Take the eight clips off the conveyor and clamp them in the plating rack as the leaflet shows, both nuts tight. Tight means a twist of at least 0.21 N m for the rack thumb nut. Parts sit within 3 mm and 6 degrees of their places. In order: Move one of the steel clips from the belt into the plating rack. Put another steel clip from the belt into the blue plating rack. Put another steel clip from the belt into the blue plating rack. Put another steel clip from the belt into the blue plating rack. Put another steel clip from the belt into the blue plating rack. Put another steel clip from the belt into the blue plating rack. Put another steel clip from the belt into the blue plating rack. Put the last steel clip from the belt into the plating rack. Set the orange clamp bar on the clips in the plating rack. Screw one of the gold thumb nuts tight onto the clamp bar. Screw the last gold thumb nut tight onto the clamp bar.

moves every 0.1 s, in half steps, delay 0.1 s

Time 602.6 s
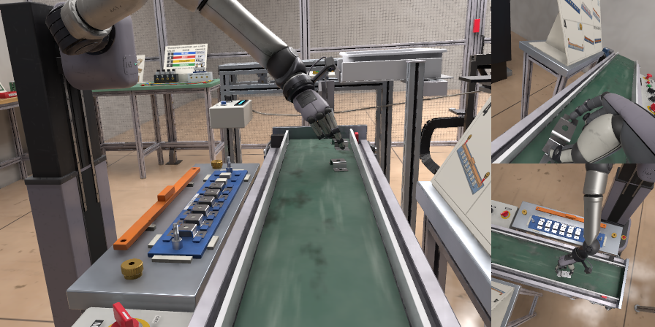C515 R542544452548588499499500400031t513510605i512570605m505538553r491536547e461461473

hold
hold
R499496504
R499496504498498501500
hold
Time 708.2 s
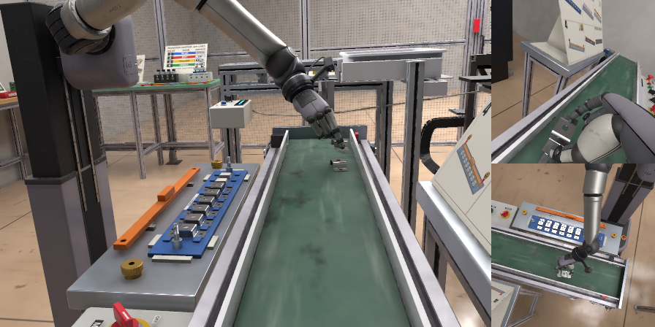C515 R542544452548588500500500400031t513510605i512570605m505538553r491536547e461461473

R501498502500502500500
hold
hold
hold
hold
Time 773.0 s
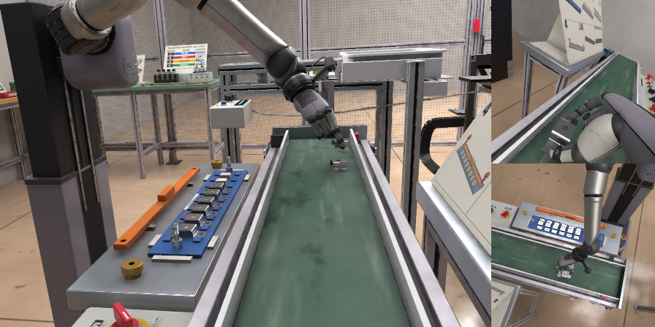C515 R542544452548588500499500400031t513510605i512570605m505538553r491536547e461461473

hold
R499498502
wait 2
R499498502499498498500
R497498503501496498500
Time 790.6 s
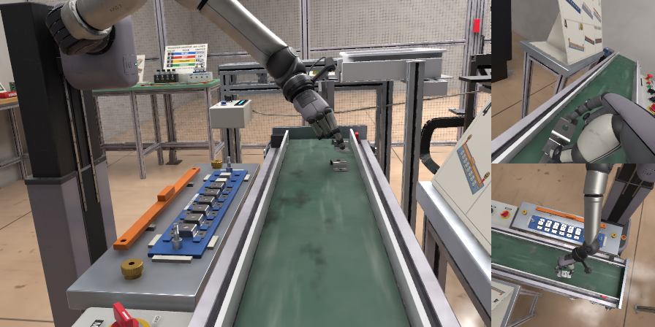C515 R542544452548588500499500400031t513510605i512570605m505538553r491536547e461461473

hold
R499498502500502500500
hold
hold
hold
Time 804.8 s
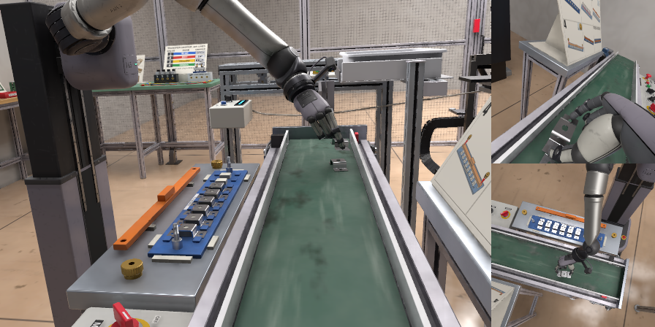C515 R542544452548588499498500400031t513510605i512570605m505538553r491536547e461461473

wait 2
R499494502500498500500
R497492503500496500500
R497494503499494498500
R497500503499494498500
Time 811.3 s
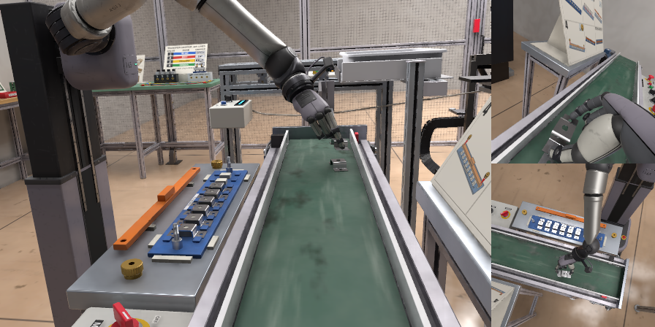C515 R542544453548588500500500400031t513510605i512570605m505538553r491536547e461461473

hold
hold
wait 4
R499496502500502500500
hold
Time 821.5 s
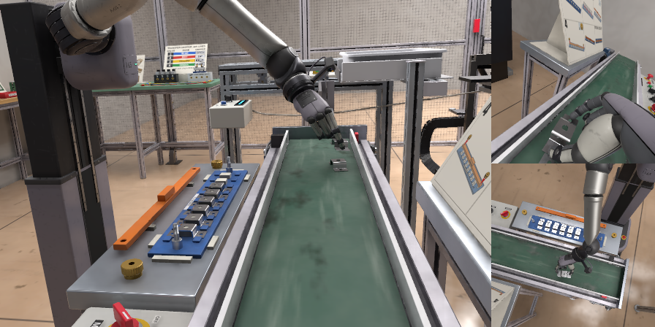C515 R542544452548588500499500400031t513510605i512570605m505538553r491536547e461461473

hold
hold
R497498503
R497498503498500499500
hold
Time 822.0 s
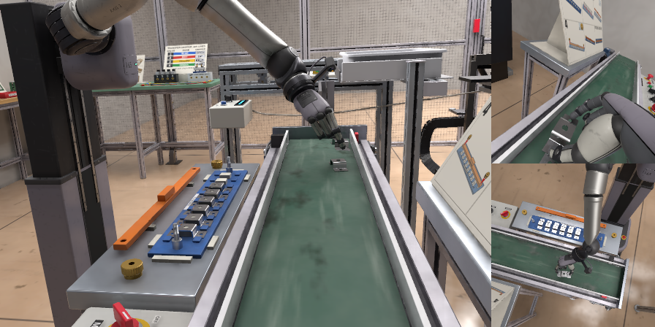C515 R542544452548588500499500400031t513510605i512570605m505538553r491536547e461461473

hold
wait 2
R497496503
hold
hold
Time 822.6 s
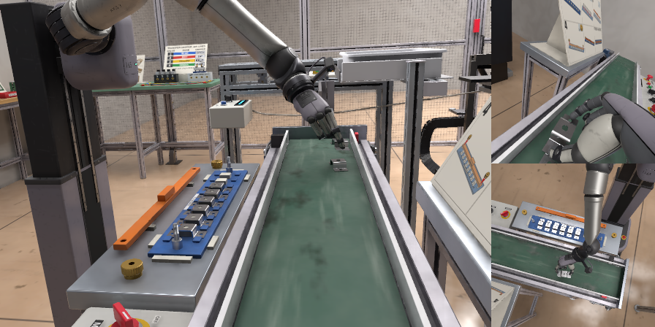C515 R542544453548588499500499400031t513510605i512570605m505538553r491536547e461461473

hold
R499498502502500501500
hold
hold
R498498501
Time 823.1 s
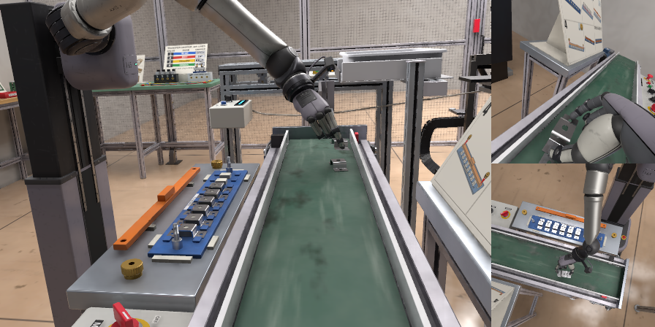C515 R542544453548588500499500400031t513510605i512570605m505538553r491536547e461461473

hold
hold
R499498502
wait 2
R499498504498502499500
hold
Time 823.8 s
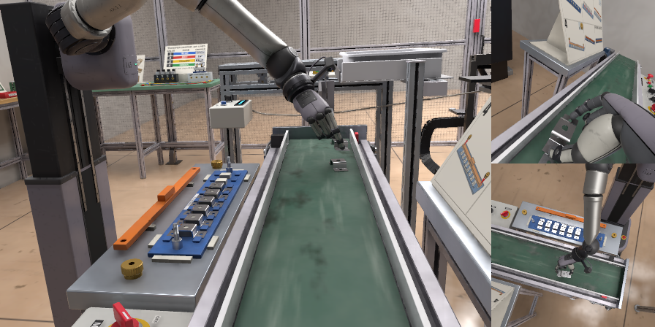C515 R542544452548588500499500400031t513510605i512570605m505538553r491536547e461461473

hold
hold
R501496502
R501496502500498500500
hold
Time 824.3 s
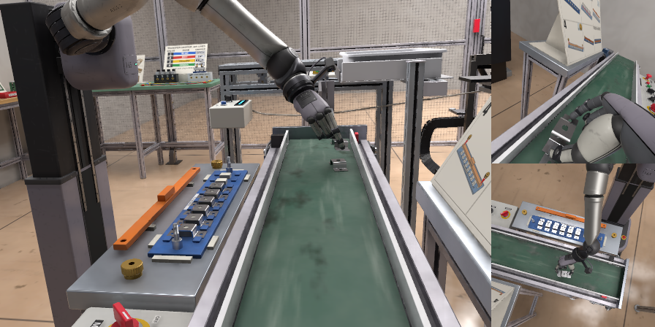C515 R542544452548588499499499400031t513510605i512570605m505538553r491536547e461461474

hold
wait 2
R496498501
R496498501500502500500
hold
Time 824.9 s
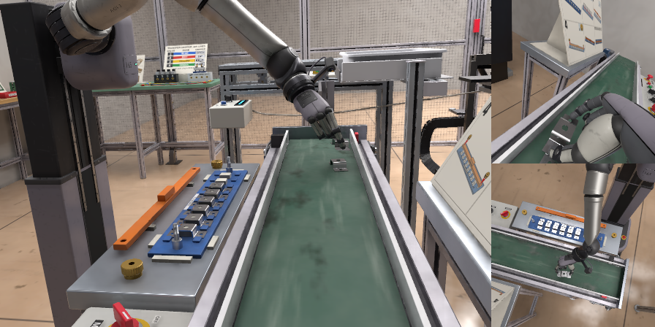C515 R542544452548588499499500400031t513510605i512570605m505538553r491536547e461461473

hold
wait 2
R499496504500498500500
hold
hold
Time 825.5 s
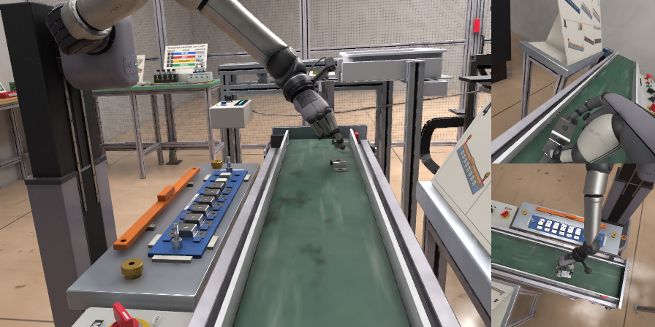C515 R542544452548588499499500400031t513510605i512570605m505538553r491536547e461461473

hold
hold
R497498503
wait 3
R498498501
hold
hold
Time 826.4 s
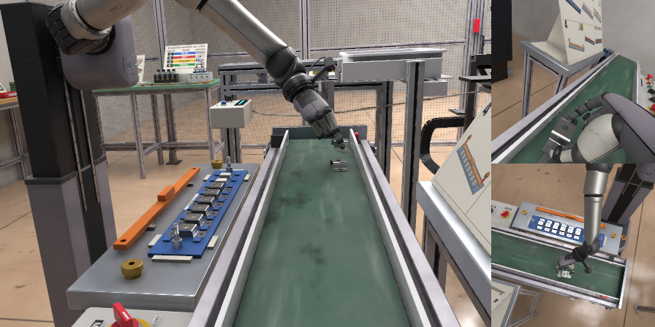C515 R542544452548588500499500400031t513510605i512570605m505538553r491536547e461461473

hold
R499496502500502500500
hold
R501496504500502500500
hold
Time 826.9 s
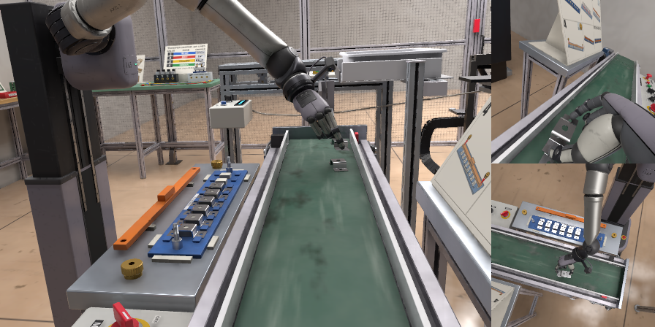C515 R542544452548588499499500400031t513510605i512570605m505538553r491536547e461461473

hold
R499498502
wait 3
R497498503
R497498503500498500500
hold
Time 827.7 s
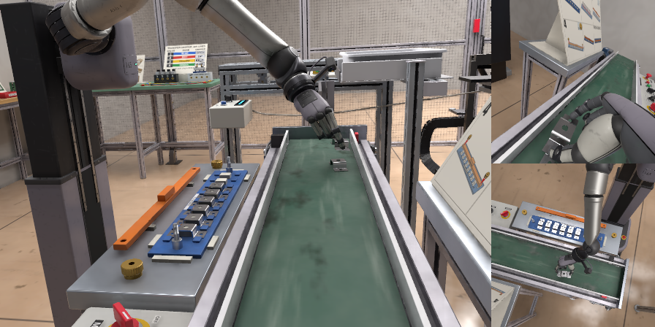C515 R542544452548588499498500400031t513510605i512570605m505538553r491536547e461461473

hold
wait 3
R498496501
hold
hold
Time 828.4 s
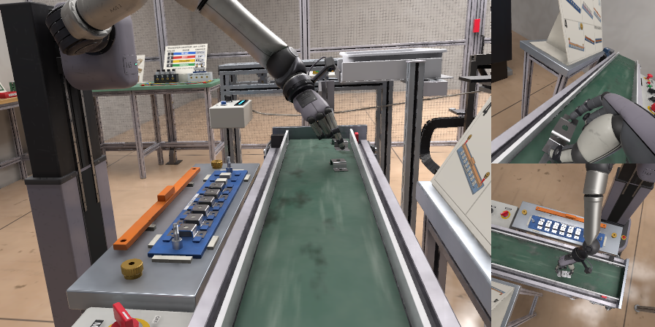C515 R542544452548588500499500400031t513510605i512570605m505538553r491536547e461461473

hold
R499498504499500498500
hold
hold
hold
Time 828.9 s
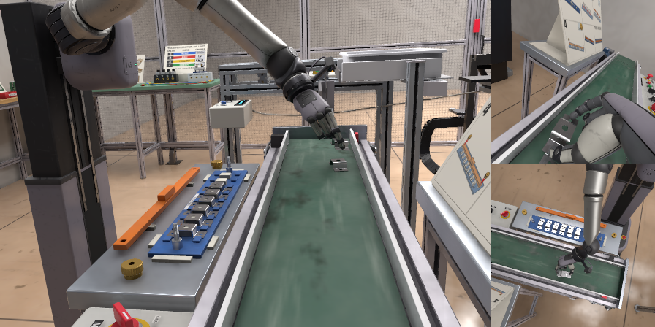C515 R542544452548588500499500400031t513510605i512570605m505538553r491536547e461461473

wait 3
R497498503498500501500
R497498503498502501500
hold
R499496502
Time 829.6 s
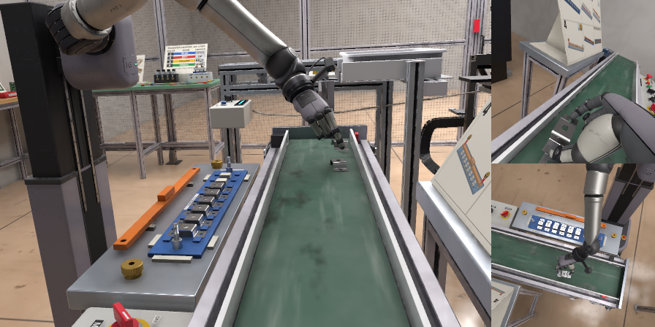C515 R542544452548588499499499400031t513510605i512570605m505538553r491536547e461461473

hold
hold
R501498502
R500498500
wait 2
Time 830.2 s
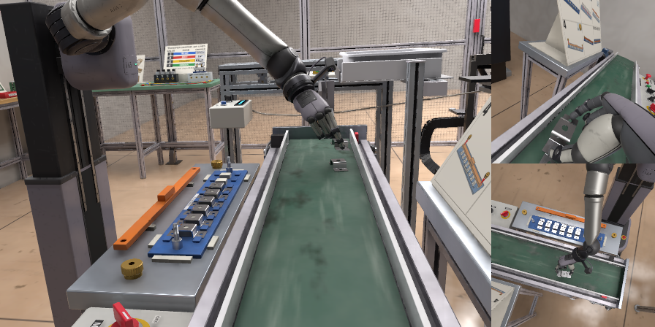C515 R542544452548588499498499400031t513510605i512570605m505538553r491536547e461461474

R499496502
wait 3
R499498502500498500500
hold
R497498503
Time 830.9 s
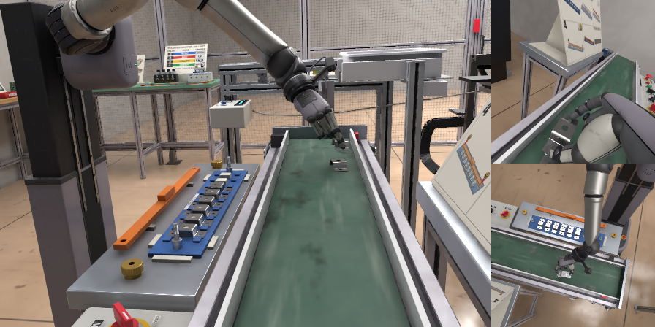C515 R542544452548588499499500400031t513510605i512570605m505538553r491536547e461461473

R497498503500498500500
hold
hold
hold
hold
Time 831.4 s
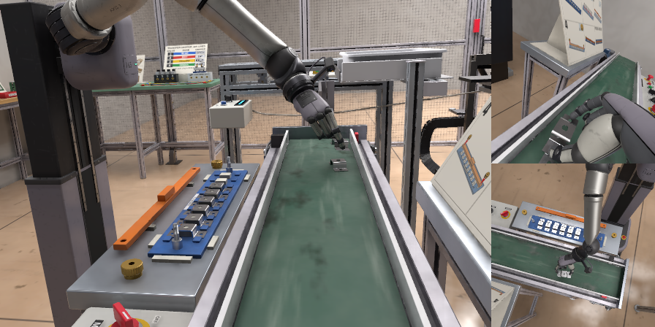C515 R542544452548588500500500400031t513510605i512570605m505538553r491536547e461461473

hold
hold
R499496502
R499496502502500499500
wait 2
R499498504500502500500
hold
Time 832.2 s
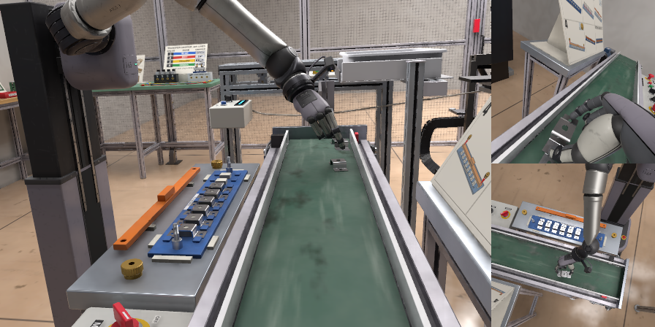C515 R542544452548588501500501400031t513510605i512570605m505538553r491536547e461461473

R499498504498502501500
hold
hold
hold
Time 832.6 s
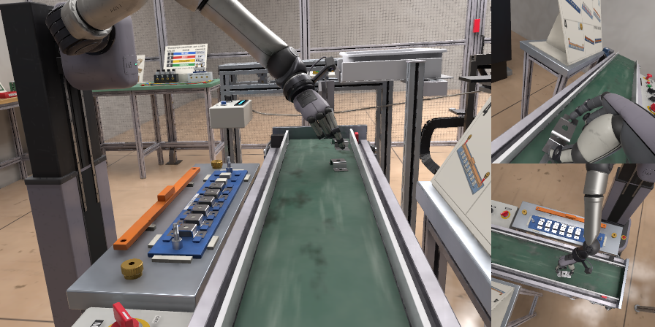C515 R542544453548588499499500400031t513510605i512570605m505538553r491536547e461461473

R499498502500502500500
hold
hold
R499496502
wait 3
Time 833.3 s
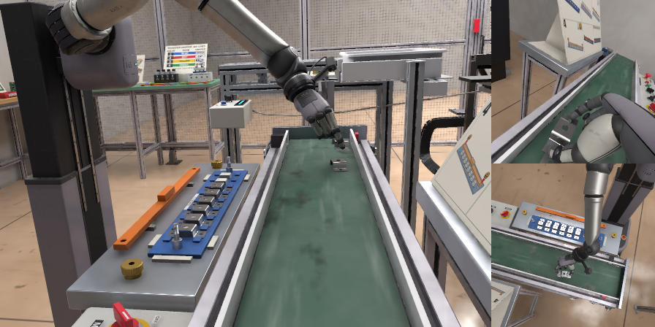C515 R542544453548588499498500400031t513510605i512570605m505538553r491536547e461461473

R498498501499498498500
hold
hold
hold
R497496503
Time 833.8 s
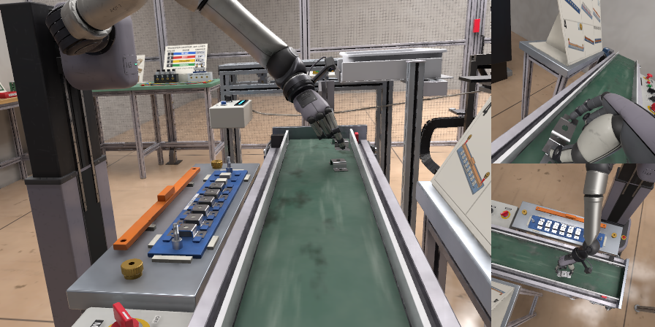C515 R542544452548588499499500400031t513510605i512570605m505538553r491536547e461461473

hold
R497498503
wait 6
R499496502499498502500
hold
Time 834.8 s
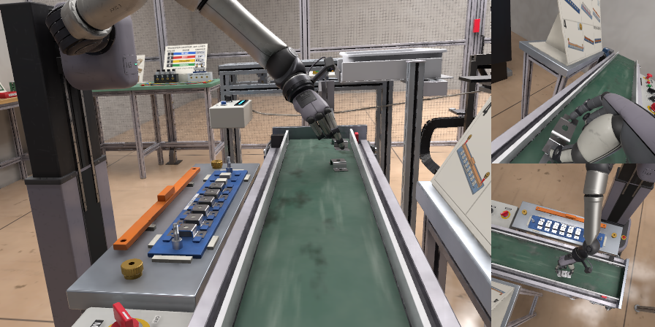C515 R542544452548588499499500400031t513510605i512570605m505538553r491536547e461461473

hold
hold
R499498504499502498500
hold
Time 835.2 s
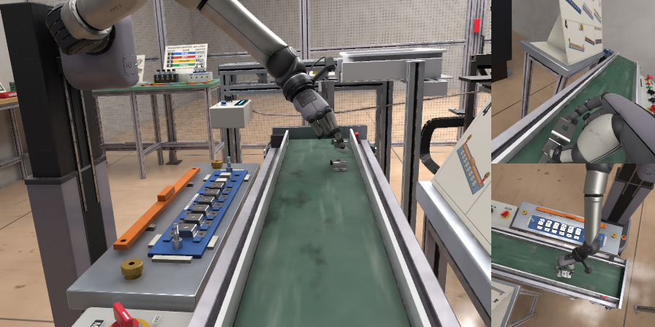C515 R542544452547588499500500400031t513510605i512570605m505538553r491536547e461461473

R499498502
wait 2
R499498502502498499500
hold
R499498502500498500500
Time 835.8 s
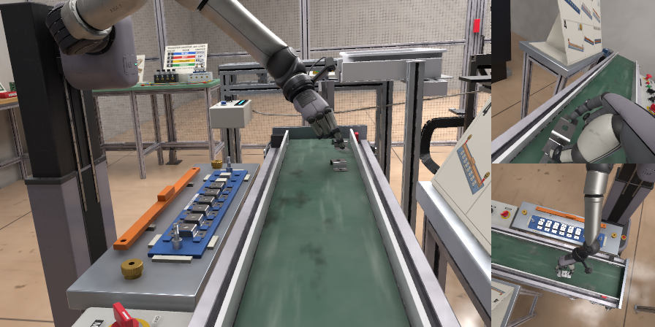C515 R542544452548588499499500400031t513510605i512570605m505538553r491536547e461461473

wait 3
R499496502
hold
hold
R499496502500502500500
R497496503500504500500
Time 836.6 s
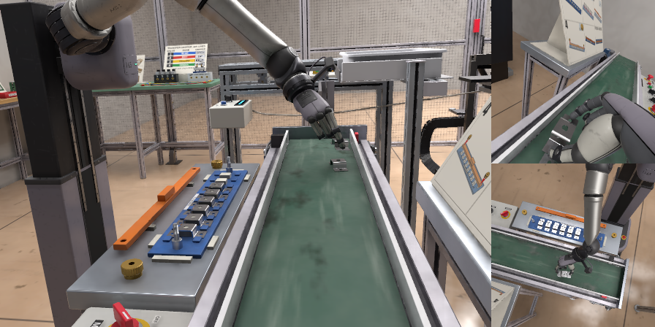C515 R542544453548588500500500400031t513510605i512570605m505538553r491536547e461461473

R497498503500504500500
hold
R499498502
hold
